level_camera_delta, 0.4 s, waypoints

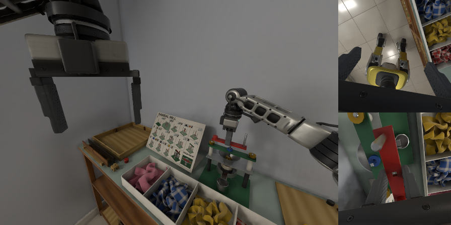R 272 281 455, 0 100 0, -59 0 -81, 26. L -119 73 186, 0 100 0, 96 0 29, 110. Base. Camera 1387, 0 30 95, 100 0 0

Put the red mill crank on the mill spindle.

R529510528501500500490 L500500500 B500500500
